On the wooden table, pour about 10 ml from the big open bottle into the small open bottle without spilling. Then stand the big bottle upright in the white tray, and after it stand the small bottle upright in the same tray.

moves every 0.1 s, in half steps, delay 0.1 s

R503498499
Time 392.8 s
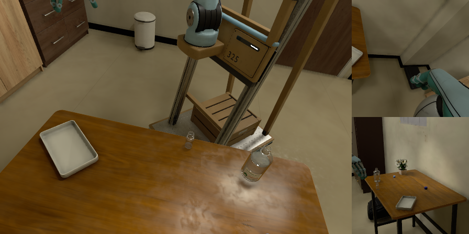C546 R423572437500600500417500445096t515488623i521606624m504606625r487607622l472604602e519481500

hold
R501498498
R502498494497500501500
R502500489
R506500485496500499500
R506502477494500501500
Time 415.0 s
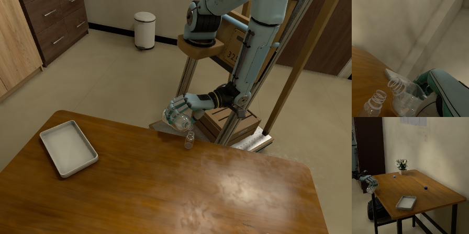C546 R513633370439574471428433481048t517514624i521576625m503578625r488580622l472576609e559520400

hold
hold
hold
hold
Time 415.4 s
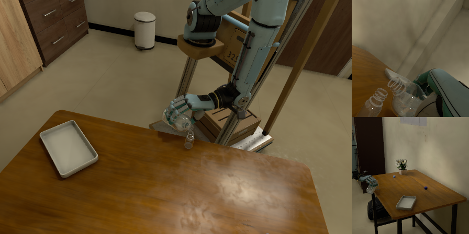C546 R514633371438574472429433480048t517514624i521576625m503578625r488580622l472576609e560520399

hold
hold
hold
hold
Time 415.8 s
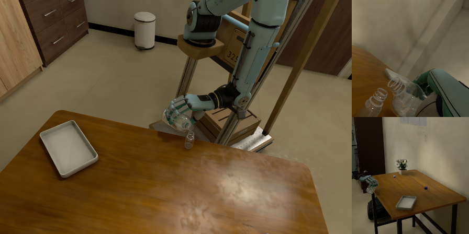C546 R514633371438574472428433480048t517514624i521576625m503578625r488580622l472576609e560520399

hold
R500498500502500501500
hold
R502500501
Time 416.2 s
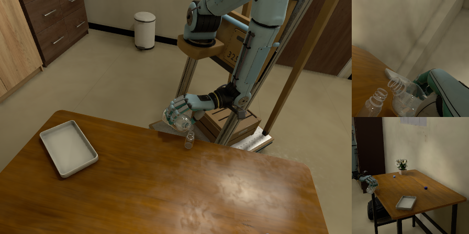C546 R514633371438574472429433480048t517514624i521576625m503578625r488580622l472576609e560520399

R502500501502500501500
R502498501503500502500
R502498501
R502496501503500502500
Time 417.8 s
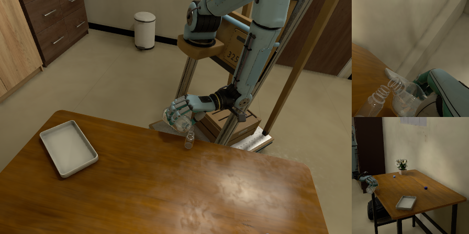C546 R514634371436573475430432477048t517514624i521576625m503578625r488580622l472576609e560521399

hold
hold
hold
hold
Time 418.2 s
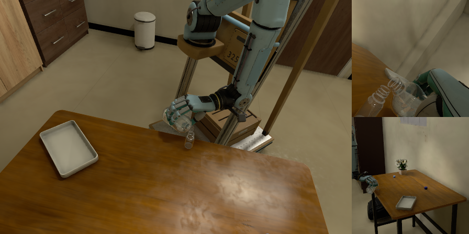C546 R514634371436573475430432477048t517514624i521576625m503578625r488580622l472576609e560521399

R501498503502500501500
hold
R499496502
R499496502502500501500
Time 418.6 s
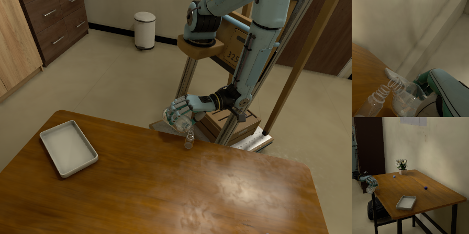C546 R514634371436573476431432477048t517514624i521576625m503578625r488580622l472576609e560521399

hold
R502496501502500501500
R502494501
R501494503502500501500
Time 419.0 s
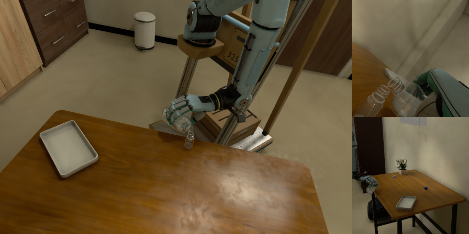C546 R514634371436573476431432477048t517514624i521576625m503578625r488580622l472576609e560521399

hold
R498496503502500501500
hold
R499496502502500501500
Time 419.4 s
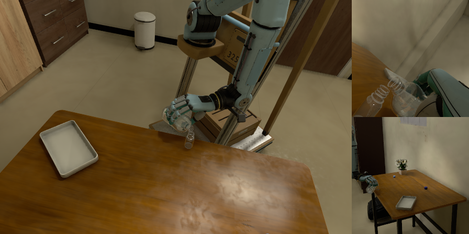C546 R514633371435573477431431476048t517514624i521576625m503578625r488580622l472576609e560521399

hold
R502496501502500501500
hold
R502496501
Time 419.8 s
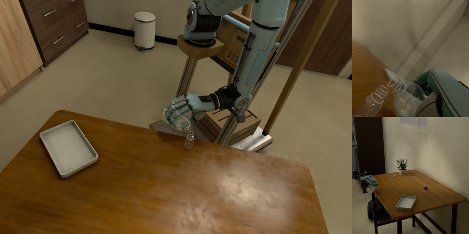C546 R513633371435573477432431476048t517514624i521576625m503578625r488580622l472576609e560521399

hold
hold
hold
hold
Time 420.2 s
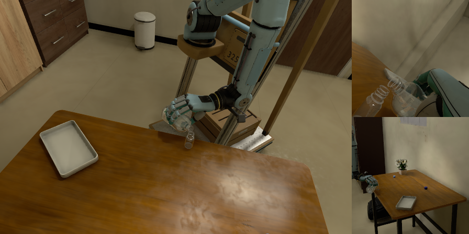C546 R513633371435573478432431475048t517514624i521576625m503578625r488580622l472576609e560521399

hold
hold
hold
hold
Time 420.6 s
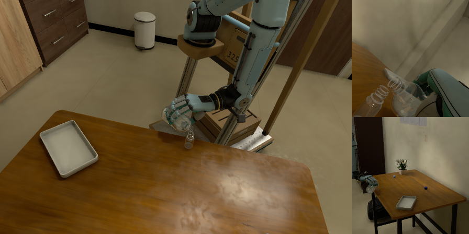C546 R513633371435573478432431475048t517514624i521576625m503578625r488580622l472576609e560521399

hold
R503496502502500501500
hold
hold
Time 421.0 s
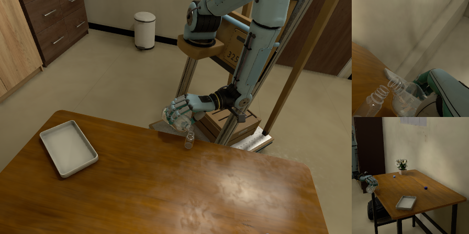C546 R513633371435573478432431475048t517514624i521576625m503578625r488580622l472576609e560521399

R502496501502500501500
hold
R501496503
R501496503502500501500
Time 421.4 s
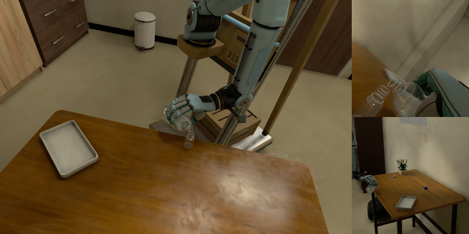C546 R514633371434572478432431475048t517514624i521576625m503578625r488580622l472576609e561521399

R501498503
hold
R501498503502500501500
hold
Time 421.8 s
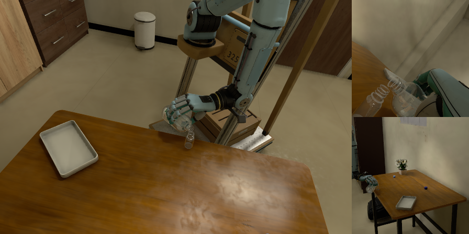C546 R514633371434572479433431474048t517514624i521576625m503578625r488580622l472576609e561521399

hold
R500496500502500501500
hold
hold
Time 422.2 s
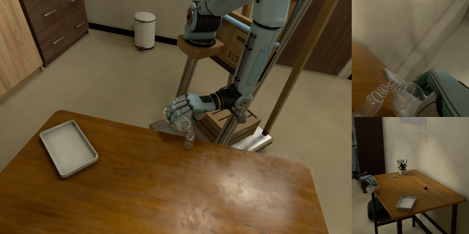C546 R514633371434572479433431474048t517514624i521576625m503578625r488580622l472576609e561521399

hold
R501498503
hold
hold
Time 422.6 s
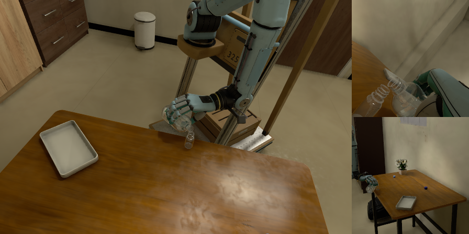C546 R514633371434572480433431473048t517514624i521576625m503578625r488580622l472576609e561521399

hold
hold
hold
hold
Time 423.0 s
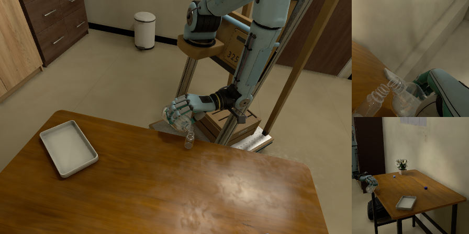C546 R514633371434572480433431473048t517514624i521576625m503578625r488580622l472576609e561521399

hold
hold
hold
hold
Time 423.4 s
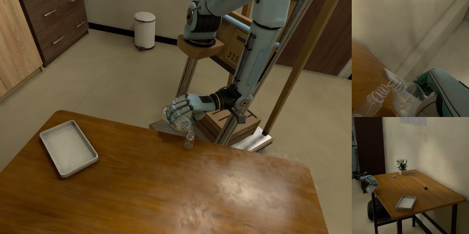C546 R514633371434572480433431473048t517514624i521576625m503578625r488580622l472576609e561521399

hold
hold
hold
hold
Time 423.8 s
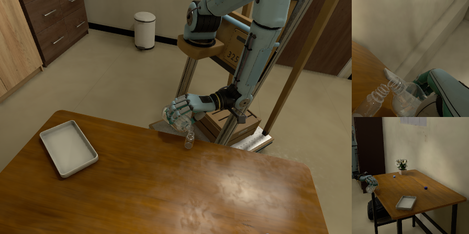C546 R514633371434572480433431473048t517514624i521576625m503578625r488580622l472576609e561521399

hold
hold
hold
hold
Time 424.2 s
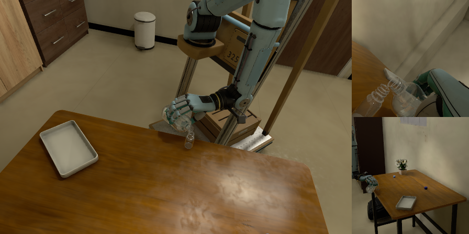C546 R514633371434572480433431473048t517514624i521576625m503578625r488580622l472576609e561521399

hold
hold
hold
hold
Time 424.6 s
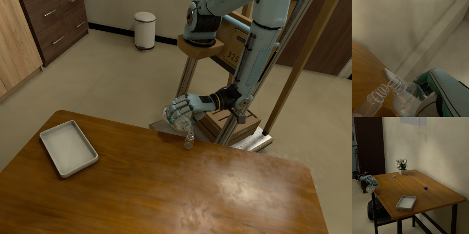C546 R514633371434572480433431473048t517514624i521576625m503578625r488580622l472576609e561521399

hold
hold
hold
R503496502
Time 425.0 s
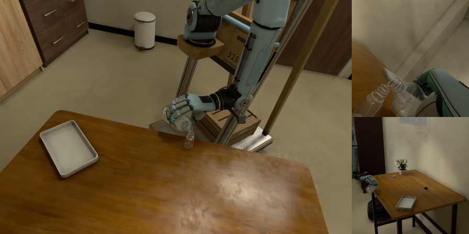C546 R514633371434572480433431473048t517514624i521576625m503578625r488580622l472576609e561521399

R502496504
hold
R501496503
hold
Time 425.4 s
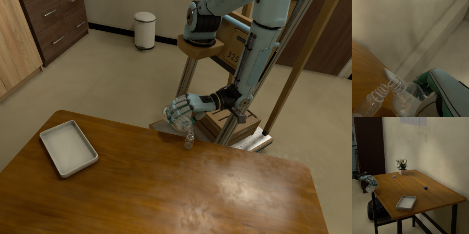C546 R514633371434572480433431473048t517514624i521576625m503578625r488580622l472576609e561521399

hold
hold
hold
hold
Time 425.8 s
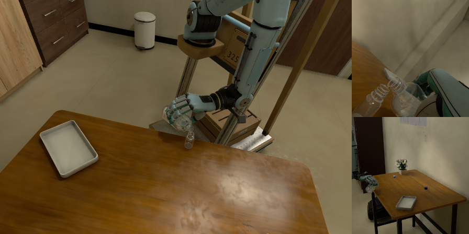C546 R514633371434572480433431473048t517514624i521576625m503578625r488580622l472576609e561521399

hold
hold
hold
R500496500502500501500
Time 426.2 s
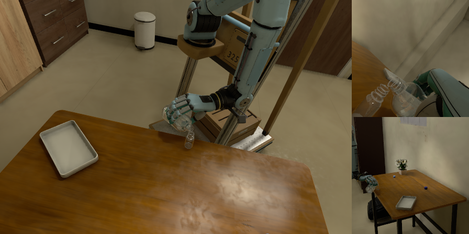C546 R514633371434572480433431473048t517514624i521576625m503578625r488580622l472576609e561521399

hold
R501496503
hold
hold
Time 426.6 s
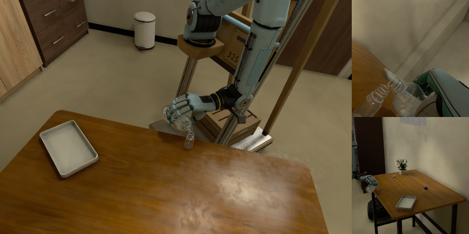C546 R514633371433572480433431473048t517514624i521576625m503578625r488580622l472576609e561521399

hold
hold
hold
hold
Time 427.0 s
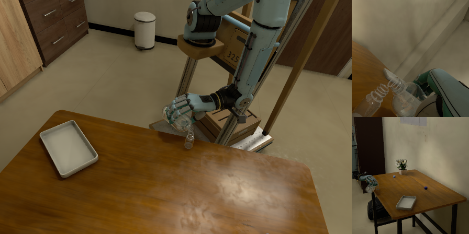C546 R514633371433572480433431473048t517514624i521576625m503578625r488580622l472576609e561521399

hold
hold
hold
hold
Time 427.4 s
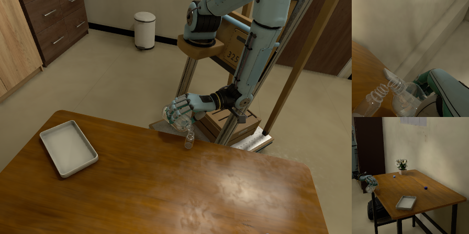C546 R514633371433572480433431473048t517514624i521576625m503578625r488580622l472576609e561521399

hold
hold
hold
hold
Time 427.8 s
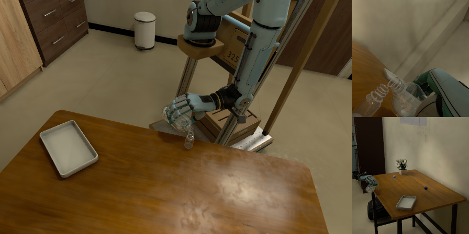C546 R514633371433572480433431473048t517514624i521576625m503578625r488580622l472576609e561521399

hold
hold
R500498500
R500498500502500501500
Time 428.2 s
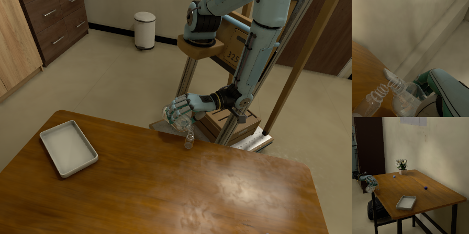C546 R514633371433572480433431473048t517514624i521576625m503578625r488580622l472576609e561521399

hold
hold
R502498501
hold
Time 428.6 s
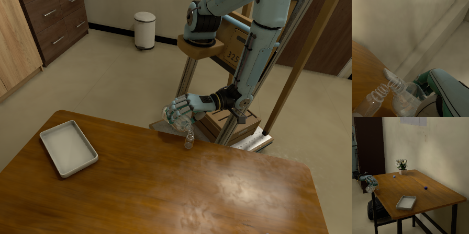C546 R514633371433572480434430473048t517514624i521576625m503578625r488580622l472576609e561521399

hold
R503496499
R500496500502500501500
Re509502501
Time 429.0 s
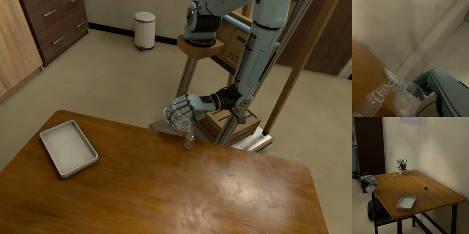C546 R514633371433572480434430472048t517514624i521576625m503578625r488580622l472576609e561521399

hold
R502498501
hold
hold
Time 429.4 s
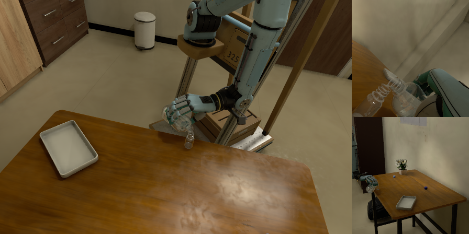C546 R514633371433571481434430472048t517514624i521576625m503578625r488580622l472576609e561521399

hold
hold
hold
hold
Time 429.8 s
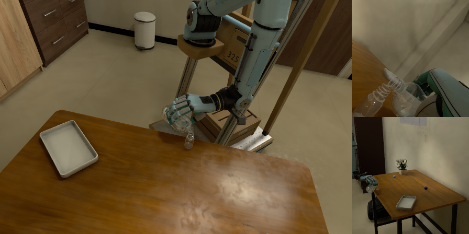C546 R514633371433571481434430472048t517514624i521576625m503578625r488580622l472576609e561521399

hold
hold
hold
hold
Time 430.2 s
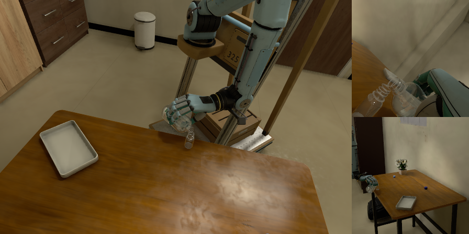C546 R514633371433571481434430472048t517514624i521576625m503578625r488580622l472576609e561521399

R502496501
hold
hold
hold
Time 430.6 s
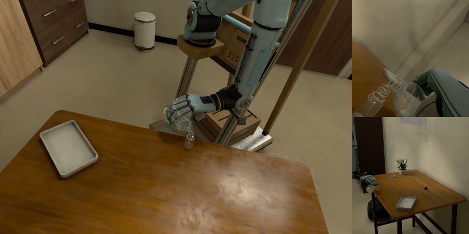C546 R514633371433571481434430472048t517514624i521576625m503578625r488580622l472576609e561521399

R501496503
hold
hold
R501496503502500501500
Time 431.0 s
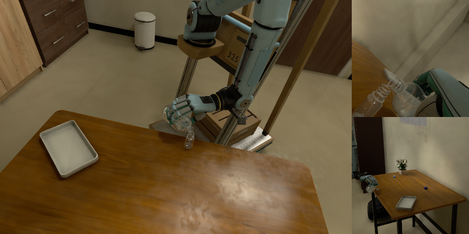C546 R514633371433571481434430472048t517514624i521576625m503578625r488580622l472576609e561521399

hold
hold
hold
hold
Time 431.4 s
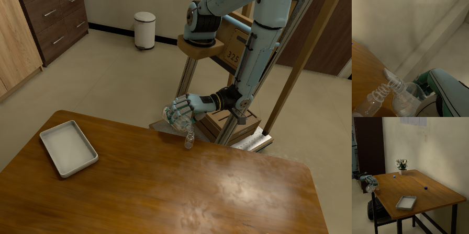C546 R514633371432571481434430472048t517514624i521576625m503578625r488580622l472576609e561521399

hold
hold
hold
hold
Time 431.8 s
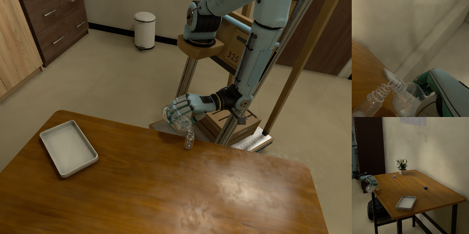C546 R514633371432571481434430472048t517514624i521576625m503578625r488580622l472576609e561521399

hold
hold
hold
hold
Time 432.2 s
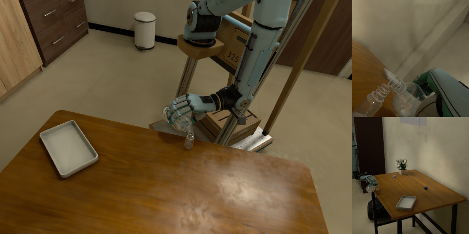C546 R514633371432571481434430472048t517514624i521576625m503578625r488580622l472576609e561521399

hold
hold
hold
hold
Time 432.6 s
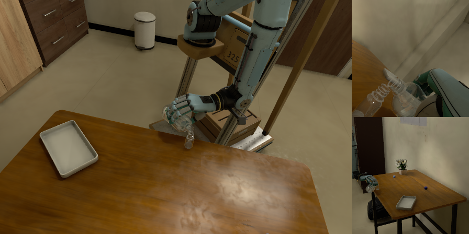C546 R514633371432571481434430472048t517514624i521576625m503578625r488580622l472576609e561521399

hold
hold
hold
hold
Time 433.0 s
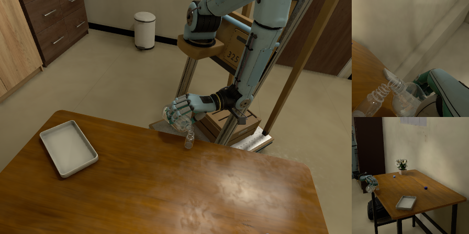C546 R514633371432571481434430472048t517514624i521576625m503578625r488580622l472576609e561521399

hold
hold
hold
hold
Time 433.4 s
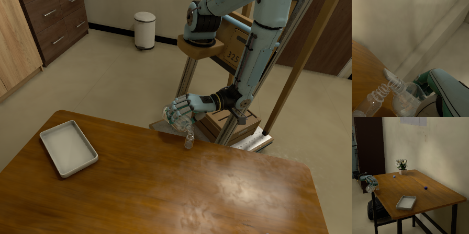C546 R514633371432571481434430472048t517514624i521576625m503578625r488580622l472576609e561521399

hold
hold
hold
hold
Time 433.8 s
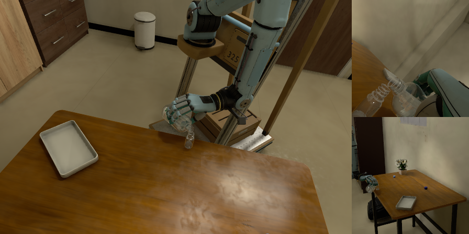C546 R514633371432571481434430472048t517514624i521576625m503578625r488580622l472576609e561521399

hold
hold
hold
hold
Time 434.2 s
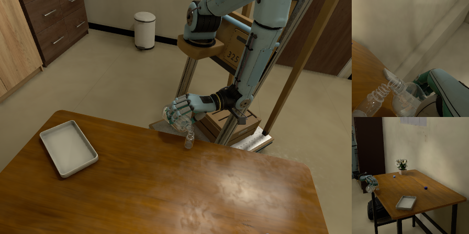C546 R514633371432571481434430472048t517514624i521576625m503578625r488580622l472576609e561521399

hold
hold
hold
hold
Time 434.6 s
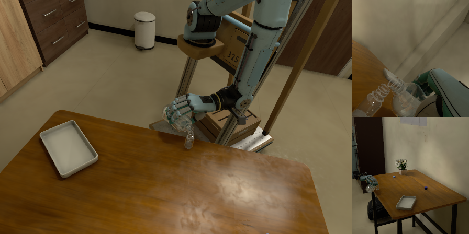C546 R514633371432571481434430472048t517514624i521576625m503578625r488580622l472576609e561521399

hold
hold
hold
hold
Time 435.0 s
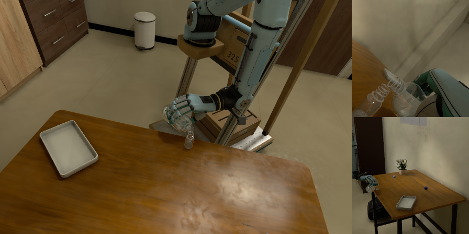C546 R514633371432571481434430472048t517514624i521576625m503578625r488580622l472576609e561521399

hold
hold
hold
hold
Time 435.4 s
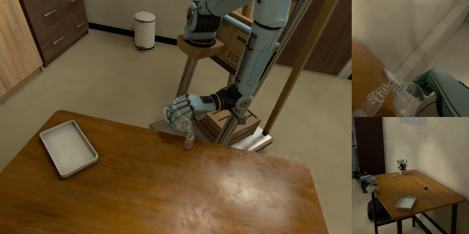C546 R514633371432571481434430472048t517514624i521576625m503578625r488580622l472576609e561521399

hold
hold
hold
hold
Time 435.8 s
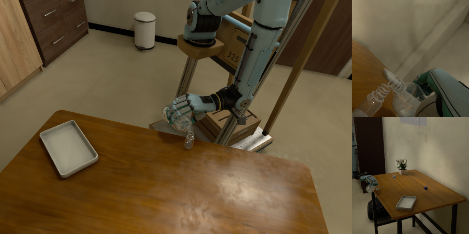C546 R514633371432571481434430472048t517514624i521576625m503578625r488580622l472576609e561521399

hold
hold
hold
hold
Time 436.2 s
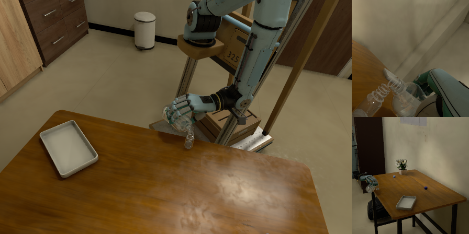C546 R514633371432571481434430472048t517514624i521576625m503578625r488580622l472576609e561521399

hold
hold
hold
hold
